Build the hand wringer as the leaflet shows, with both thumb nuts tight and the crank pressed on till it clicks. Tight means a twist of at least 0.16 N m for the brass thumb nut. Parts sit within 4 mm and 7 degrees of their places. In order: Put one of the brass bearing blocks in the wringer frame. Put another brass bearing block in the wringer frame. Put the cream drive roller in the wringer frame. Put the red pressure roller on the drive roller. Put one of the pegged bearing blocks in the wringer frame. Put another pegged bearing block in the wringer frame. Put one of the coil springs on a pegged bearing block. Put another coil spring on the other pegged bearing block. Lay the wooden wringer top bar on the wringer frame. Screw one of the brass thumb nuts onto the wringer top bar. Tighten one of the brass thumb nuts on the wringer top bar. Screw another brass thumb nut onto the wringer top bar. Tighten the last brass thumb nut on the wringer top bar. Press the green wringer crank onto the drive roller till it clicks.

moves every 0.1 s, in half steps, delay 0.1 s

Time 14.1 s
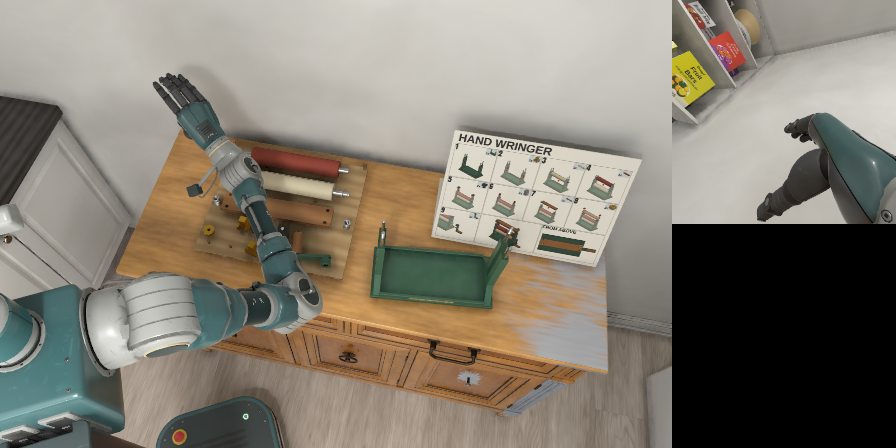C561 R410730453437519576493402519096t515488623i521606624m504606625r487607622l472604602e475750335

R610612454432532531500e511516388
R607614439432528529500
R598610426433526527500
R591602415438522525500
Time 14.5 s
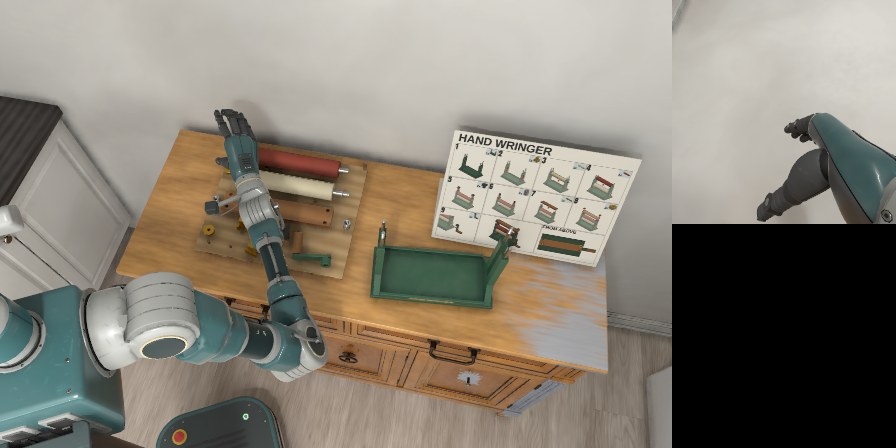C561 R433753443446542573521423560096t515488623i521606624m504606625r487607622l472604602e477752312

R579592405440518523500e515482398
R571580400445516521500e513476404
R559568397448512520500e511474411
R550554400453510517500e512468420
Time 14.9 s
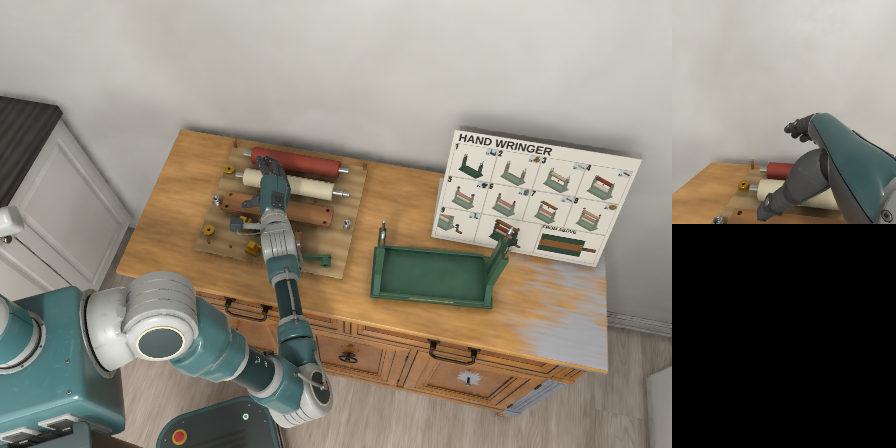C561 R449772424446560559540457581096t515488623i521606624m504606625r487607622l472604602e479748293

R540542405458506514500e513466431
R531532413465504512500e512466441
R525524424469504511500e512468449
R518516434474502509500e509470459
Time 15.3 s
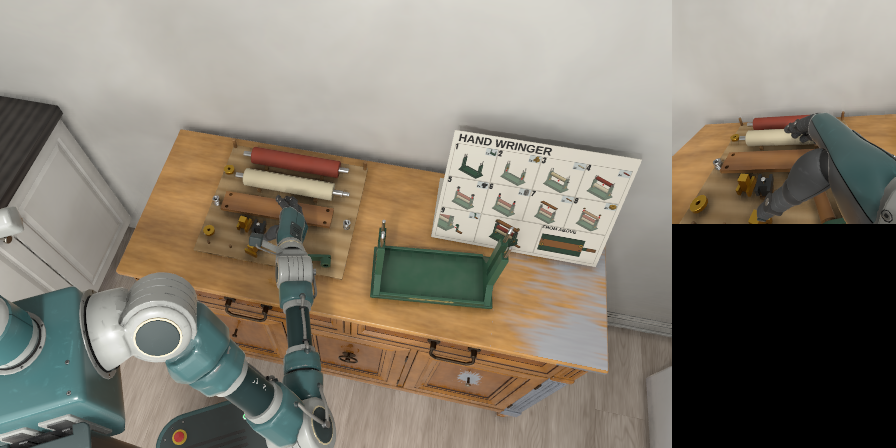C561 R457781405441568543547485587096t515488623i521606624m504606625r487607622l472604602e481742279

R512510447479502506500e509474469
R508508461486500506500e507480477
R503504476491500503500e506488487
R502500488495500503500
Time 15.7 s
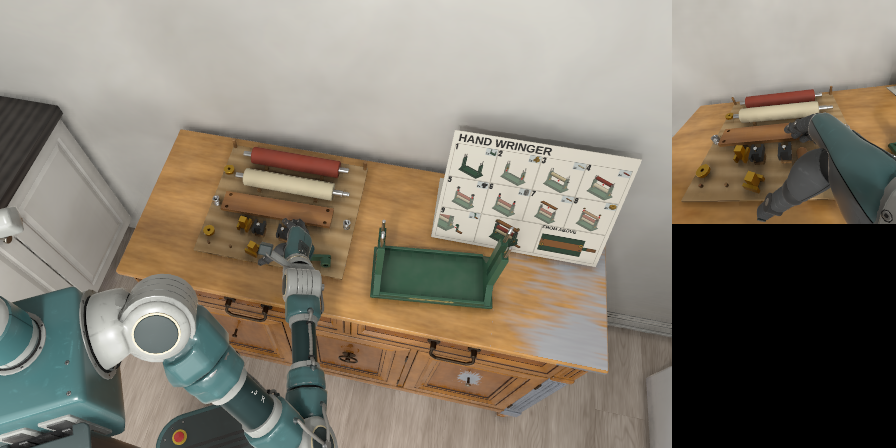C561 R460783395438570535548499588096t515488623i521606624m504606625r487607622l472604602e481738274

hold
hold
hold
hold
R497500501
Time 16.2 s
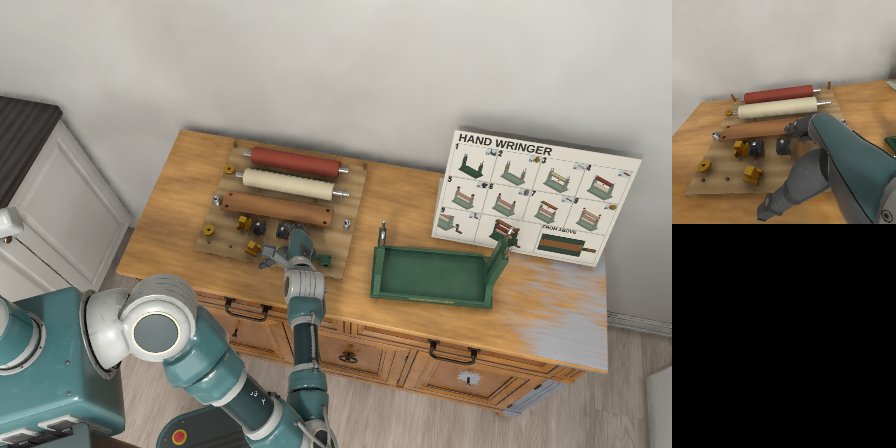C561 R460783394438570534548500588096t515488623i521606624m504606625r487607622l472604602e482738274

R496502505
hold
hold
hold
hold
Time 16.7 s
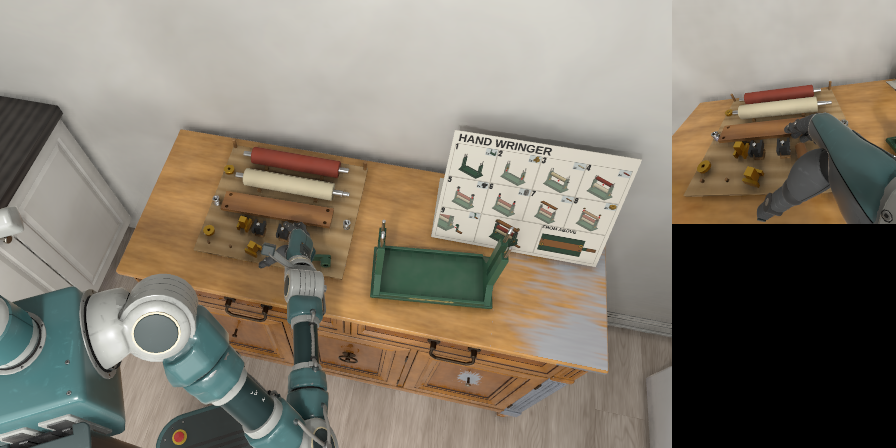C561 R460783394438570534548500588096t515488623i521606624m504606625r487607622l472604602e481738274

Ri499500500m500496500
Ri498500500m500476497r500484501l500495502
Ri496500500m501450480r500456492l502471507
Ri495500500m502446456r502438465l506442491
Rm502467457r503454448l507442463
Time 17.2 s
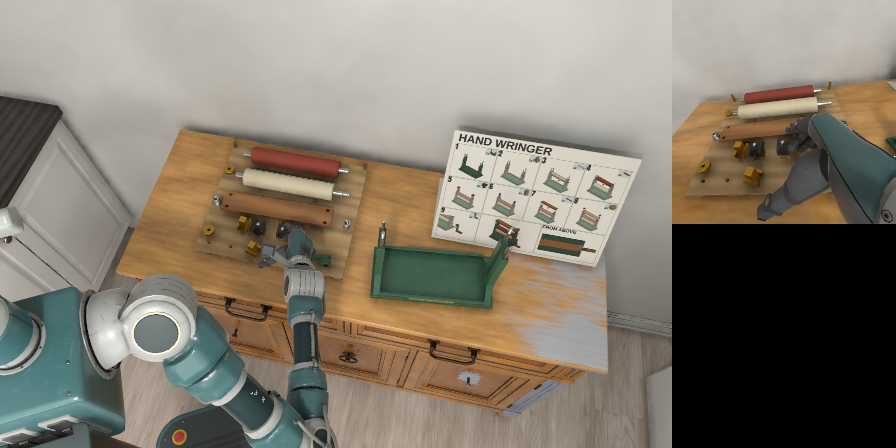C561 R460783394438570534548500588078t515488623i517606624m505555604r488560611l474571608e481738274

Rm501488475l505469455
Rl501494468
Rm500499495
R496500501t500501501i500498501r500500496l500500495
